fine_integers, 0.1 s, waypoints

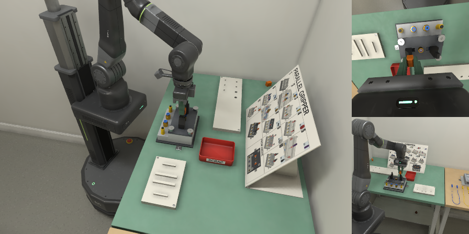R 475 -88 151, 0 0 -100, -25 97 0, 16. Base. Camera 773 -735 774, -33 65 -68, 89 45 -1
47461,-8825,15102,-3923,31144,-5,1602,0,0,0

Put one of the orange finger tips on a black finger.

47477,-8812,13999,-3896,31137,-9,23,5,40,2
